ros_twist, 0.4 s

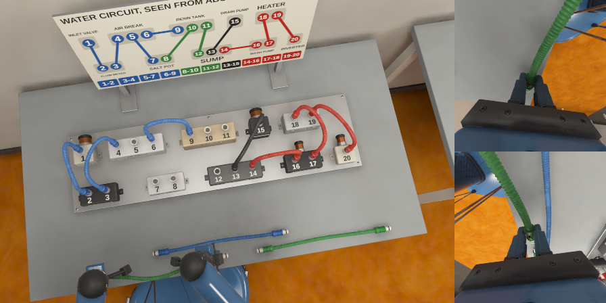R 211 -212 72, -6 -23 -97, 97 -23 0, 20. L 300 152 71, 5 24 -97, -97 24 1, 20. Base. Camera 265 -271 1361, 19 -9 -98, -40 -92 0

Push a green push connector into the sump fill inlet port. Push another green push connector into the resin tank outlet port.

right_twist: {linear: {x: 0.000, y: 0.001, z: 0.000}, angular: {x: 0.00, y: 0.00, z: 0.00}}
right_gripper: {position: 0.000}
left_twist: {linear: {x: 0.000, y: 0.001, z: 0.000}, angular: {x: 0.00, y: 0.00, z: 0.00}}
left_gripper: {position: 0.000}
cmd_vel: {linear: {x: 0.023, y: -0.129}, angular: {z: -0.204}}
